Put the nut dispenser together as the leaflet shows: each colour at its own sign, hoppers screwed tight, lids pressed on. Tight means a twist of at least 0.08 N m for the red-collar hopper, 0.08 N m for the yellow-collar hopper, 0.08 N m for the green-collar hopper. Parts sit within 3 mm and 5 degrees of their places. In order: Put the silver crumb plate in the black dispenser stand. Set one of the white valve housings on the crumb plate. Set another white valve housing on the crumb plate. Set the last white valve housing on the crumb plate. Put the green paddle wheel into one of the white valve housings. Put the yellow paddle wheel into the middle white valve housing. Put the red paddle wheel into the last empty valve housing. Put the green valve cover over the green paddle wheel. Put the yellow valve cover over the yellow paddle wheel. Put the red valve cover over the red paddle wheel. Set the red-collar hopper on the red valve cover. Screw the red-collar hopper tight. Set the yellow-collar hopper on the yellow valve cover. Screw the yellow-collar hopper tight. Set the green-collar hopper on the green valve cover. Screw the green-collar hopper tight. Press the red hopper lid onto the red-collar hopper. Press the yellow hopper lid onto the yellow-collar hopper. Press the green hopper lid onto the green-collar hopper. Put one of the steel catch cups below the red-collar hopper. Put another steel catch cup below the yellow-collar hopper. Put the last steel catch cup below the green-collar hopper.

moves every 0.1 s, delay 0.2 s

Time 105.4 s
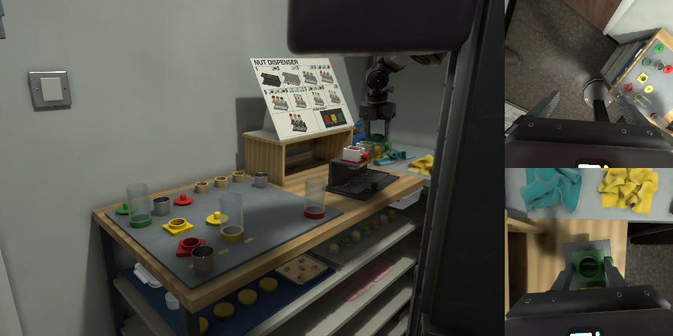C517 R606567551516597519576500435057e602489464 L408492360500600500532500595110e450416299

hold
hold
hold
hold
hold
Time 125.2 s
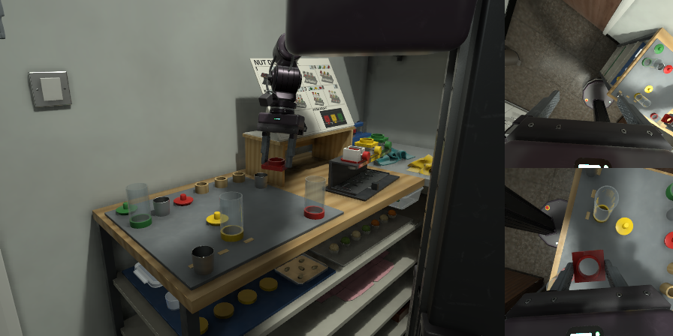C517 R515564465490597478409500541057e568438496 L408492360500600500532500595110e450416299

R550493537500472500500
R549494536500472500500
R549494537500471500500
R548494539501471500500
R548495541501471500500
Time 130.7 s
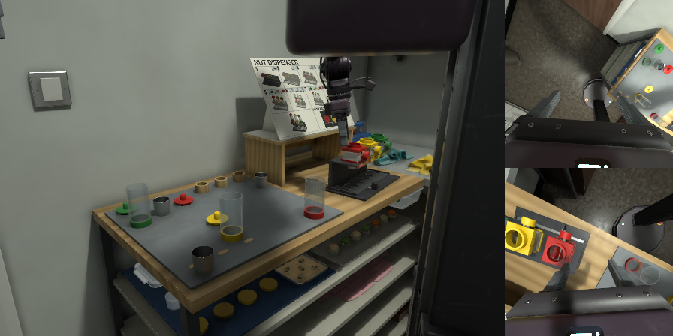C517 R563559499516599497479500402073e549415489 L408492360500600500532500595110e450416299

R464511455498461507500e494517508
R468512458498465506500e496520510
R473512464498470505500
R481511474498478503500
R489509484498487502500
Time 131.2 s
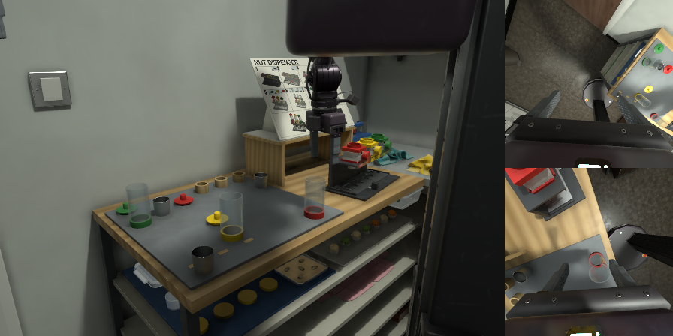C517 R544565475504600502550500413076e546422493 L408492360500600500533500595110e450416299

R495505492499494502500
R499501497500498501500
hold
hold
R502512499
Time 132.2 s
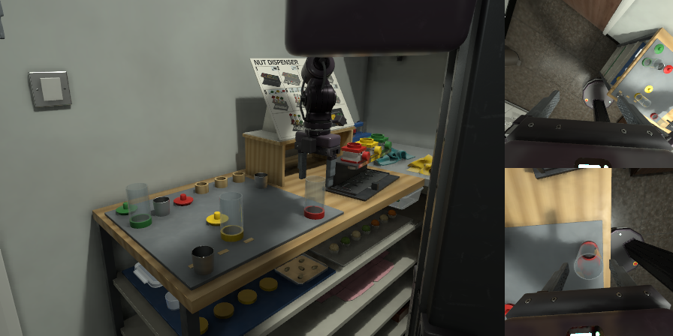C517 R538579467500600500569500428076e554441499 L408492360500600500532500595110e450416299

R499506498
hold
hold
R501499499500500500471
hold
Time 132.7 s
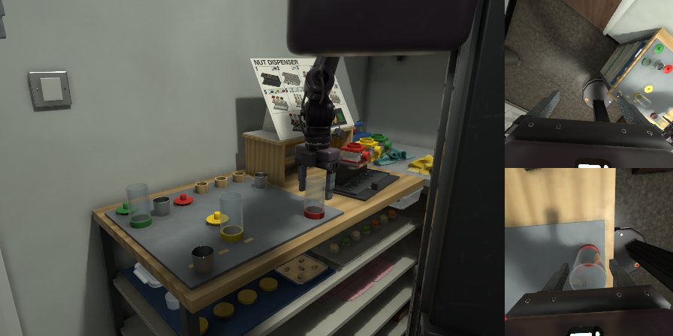C517 R539586467500600500569500428076e565451498 L408492360500600500532500595110e450416299

hold
R501499498
hold
hold
hold
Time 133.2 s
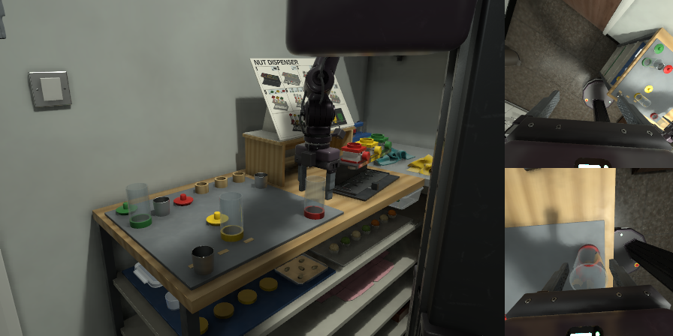C517 R539586467500600500569500428076e565451498 L408492360500600500533500595110e450416299

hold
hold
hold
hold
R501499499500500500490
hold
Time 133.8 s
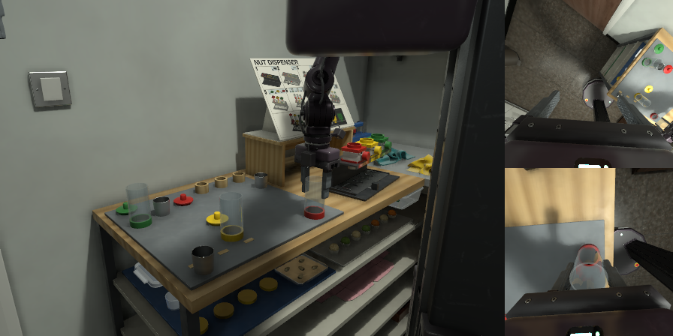C517 R538586467500600500569500428054e565451498 L408492360500600500532500595110e450416299

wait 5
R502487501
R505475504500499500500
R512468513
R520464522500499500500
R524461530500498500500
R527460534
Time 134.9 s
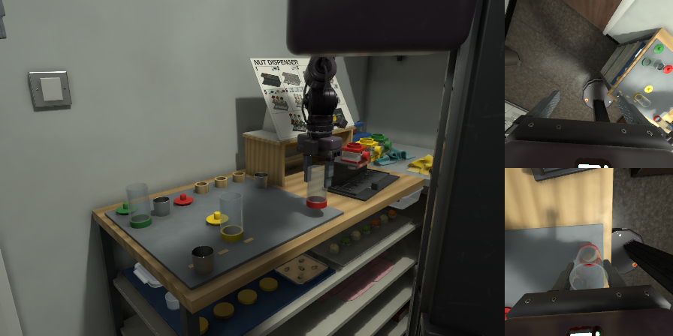C517 R541577470500600500570500428054e553437498 L408492360500600500532500595110e450416299

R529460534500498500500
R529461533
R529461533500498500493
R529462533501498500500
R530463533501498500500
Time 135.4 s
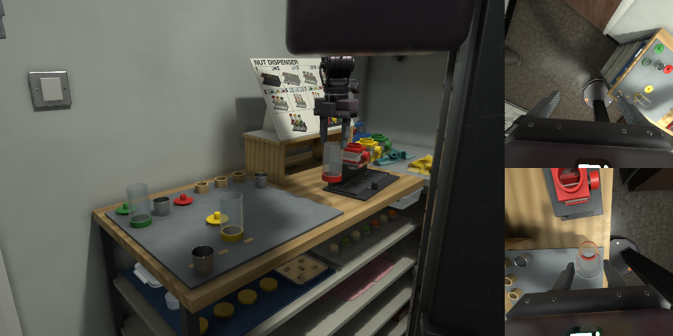C517 R555555489500600500572500430054e541411486 L408492360500600500532500595110e450416299

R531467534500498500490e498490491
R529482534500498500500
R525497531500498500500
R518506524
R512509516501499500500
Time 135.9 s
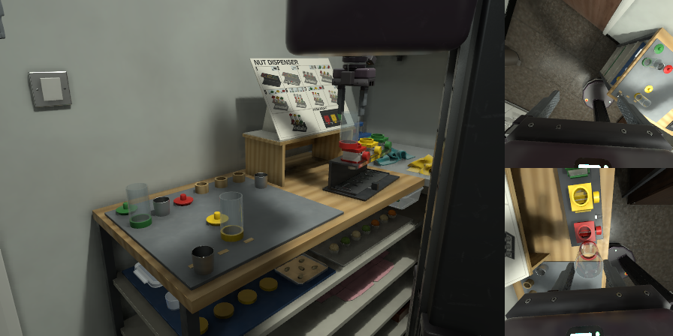C517 R570538508500600500574500433054e541404481 L408492360500600500532500595110e450416299

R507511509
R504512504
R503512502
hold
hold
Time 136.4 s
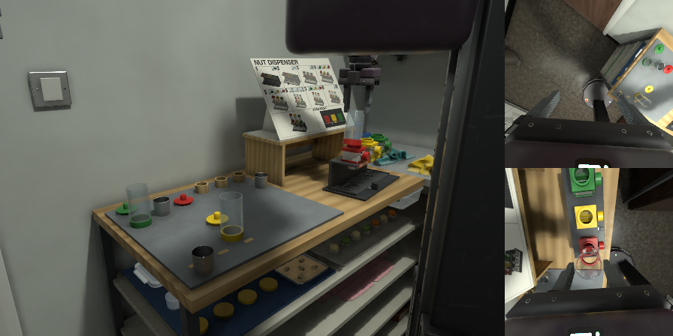C517 R576538516500600500576500435054e545407484 L408492359500600500532500595110e450416299

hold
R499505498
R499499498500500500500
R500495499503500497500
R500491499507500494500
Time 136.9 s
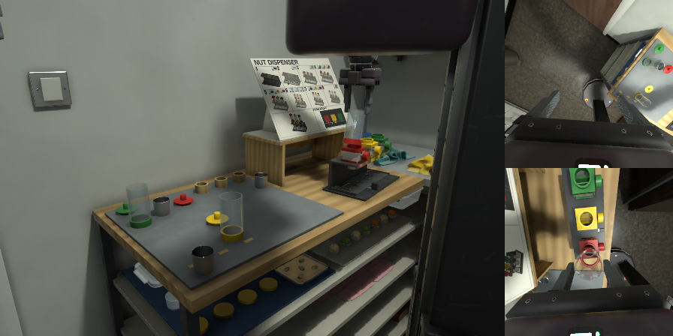C517 R576538517500600501576500435054e545407484 L408492360500600500532500595110e450416299

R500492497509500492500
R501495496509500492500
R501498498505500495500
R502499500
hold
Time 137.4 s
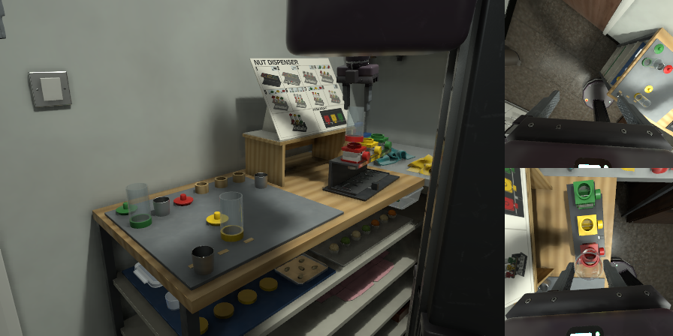C517 R576536517511599512576500435054e538404480 L408492360500600500532500595110e450416299

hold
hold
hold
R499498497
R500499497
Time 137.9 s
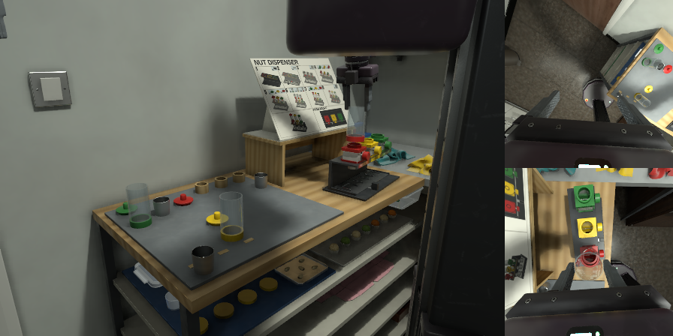C517 R577536518512598513576499435054e537404480 L408492361500600500533500595110e450416299

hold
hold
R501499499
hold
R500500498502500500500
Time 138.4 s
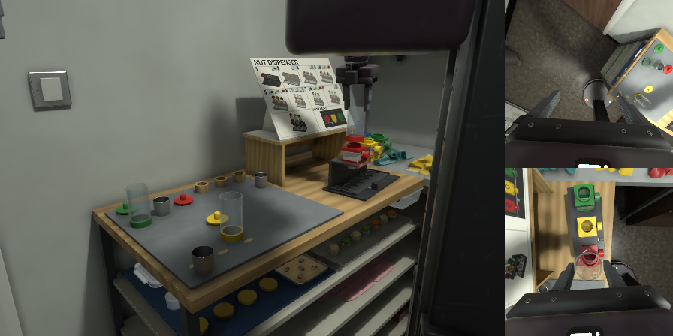C517 R576536517512598513576500435054e537404480 L408492360500600500532500595110e450416299

R499501499503500498500
R499503499502500498500
R500504499
R501506499
R501506499501500500500
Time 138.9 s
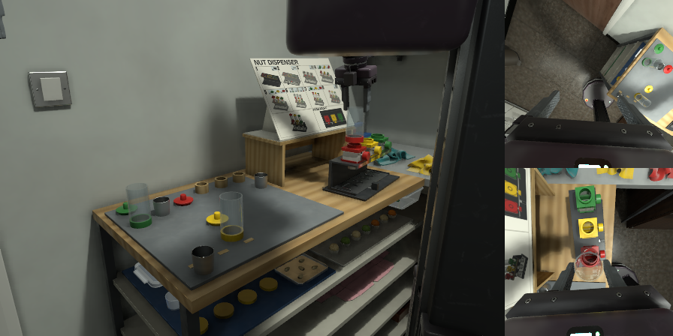C517 R576537517514598516576500435054e536404480 L408492360500600500533500595110e450416299

R501504499
R501501498
hold
hold
hold
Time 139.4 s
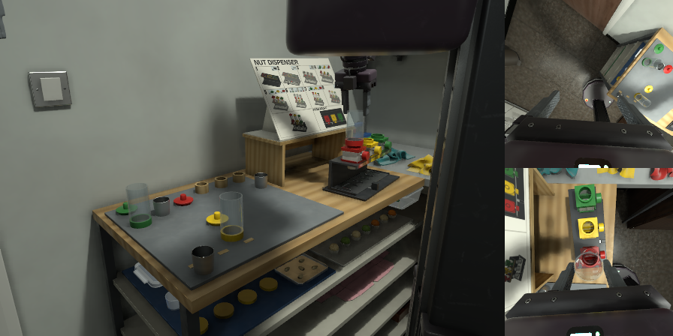C517 R576539517514598517576501435054e537406482 L408492360500600500533500595110e450416299

R501501499499500500518
hold
hold
hold
hold
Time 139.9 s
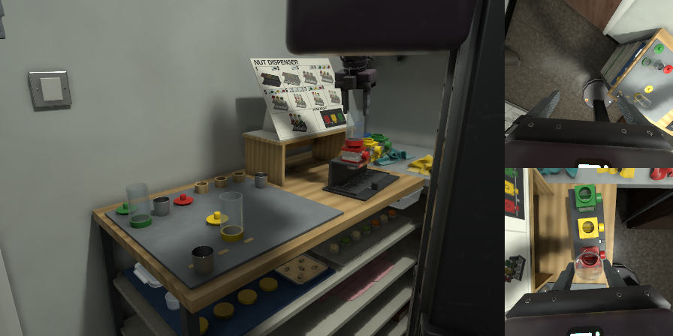C517 R576539517514598517576500434061e537406482 L408492360500600500532500595110e450416299

hold
R500502498498500502500
R500508497495500505500
R501513498493500507500
R503514498492500508500
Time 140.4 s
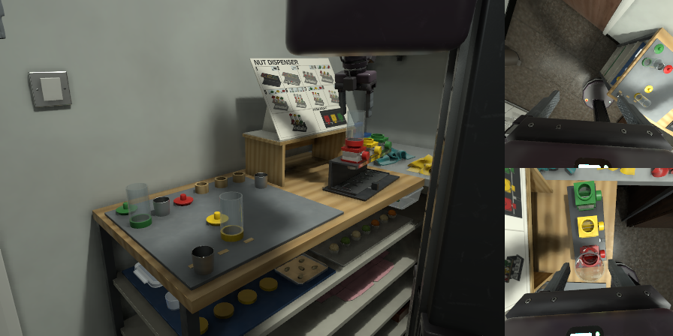C517 R576541517512598514576500435072e538406482 L408492360500600500532500595110e450416299

R502512498492500507500
R501509498494500505500
R500505498497500503500
hold
hold
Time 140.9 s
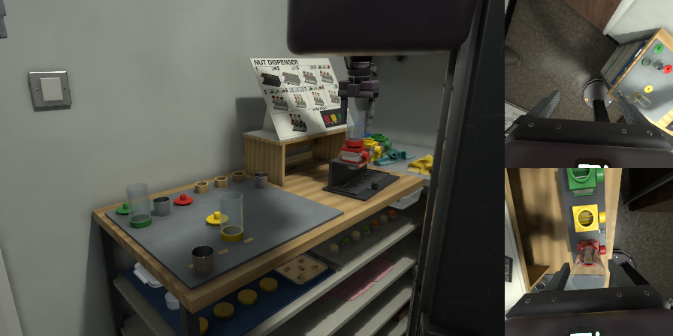C517 R576548517501600500575500434072e546413488 L408492361500600500533500595110e450416299

R501499498500500500475
hold
hold
hold
hold
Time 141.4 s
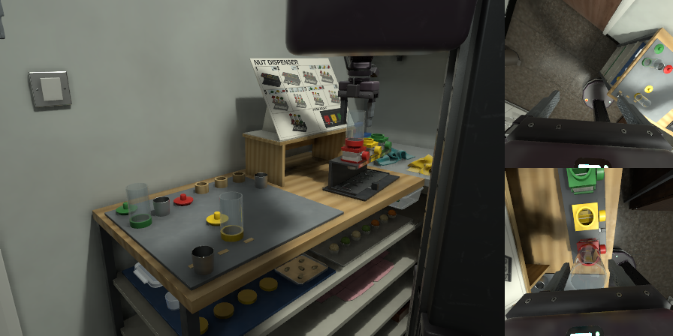C517 R576548517500600500576500434072e547413488 L408492360500600500532500595110e450416299

hold
hold
hold
R501499499500500500490
hold
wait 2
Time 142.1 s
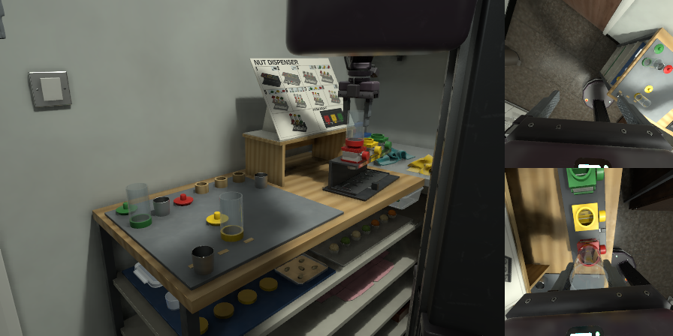C517 R576548517500600500576500434054e547413488 L408492360500600500532500595110e450416299

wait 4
R501499499
hold
hold
R501499499500517500506
R501499499500535500500
R501499499501545500500
R501499499501551500500
R501499499501553500500
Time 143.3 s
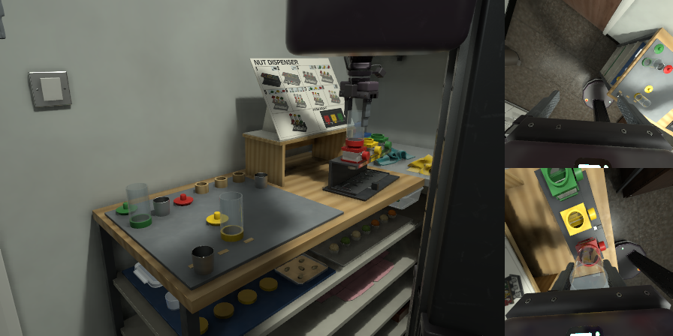C517 R576548517500600499549499413054e550413488 L408492360500600500532500595110e450416299

R500499499501553500500
R500499499500553500500
R501499499500553500500
R501500500501554500500
R501500499501554500500
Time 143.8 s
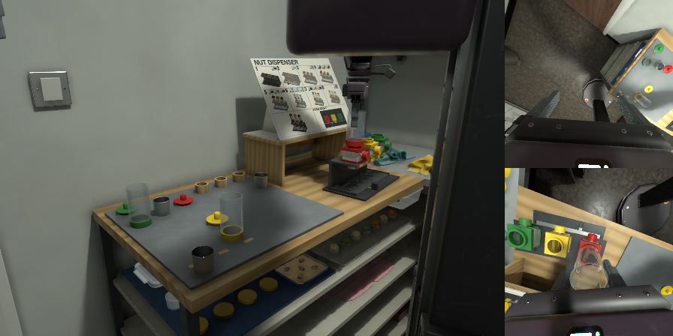C517 R576548517500600500452500412054e560410485 L408492360500600500532500595110e450416299

R501499499500553500500
R501499499500553500500
R501499499501553500500
R501499499501553500500
R501499498500554500500
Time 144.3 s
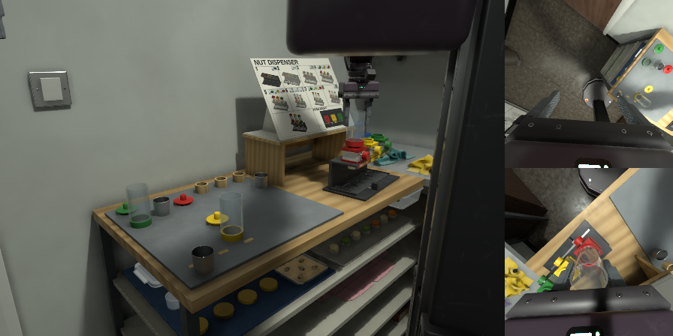C517 R576548517500600500400500495054e570410482 L408492360500600500532500595110e450416299

R500499498500554500500
R500499499500553500500
R500499499500553500500
R500499499500553500500
R501499499500553500500
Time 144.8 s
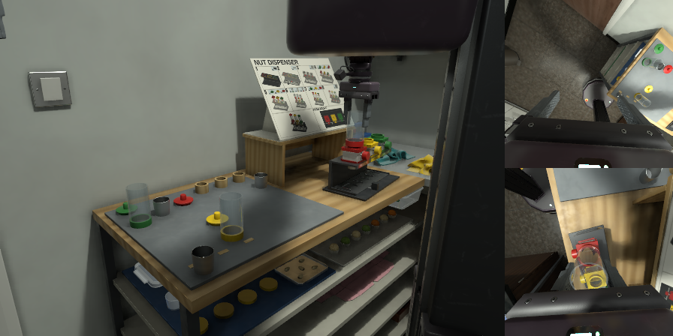C517 R576548517500600500444500583054e579411479 L408492360500600500532500595110e450416299

R501499499500553500500
R501500499501553500500
R501500499501553500500
R500499499500554500500
R500499499500554500500
